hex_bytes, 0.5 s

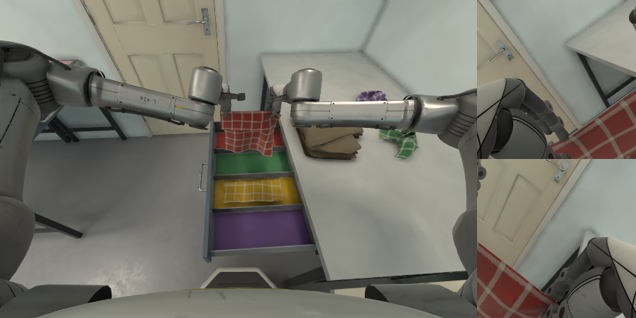R 130 433 573, -7 98 16, -14 -17 97, 0, tips 16 39 136, 25 54 136, 6 55 138, -12 51 131. L -46 415 553, 8 98 17, -3 17 -98, 25, tips 16 -35 135, 25 -64 135, 6 -87 136, -12 -100 132. Base. Head 0 52. Camera 1376, 0 79 62, 100 0 0

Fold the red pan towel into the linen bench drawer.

7F97FF7BB7EB7D97FCFFF8008008008008008008008008008008008007F98097E8800800800C40800800800800800800800800800800800800800800800800800
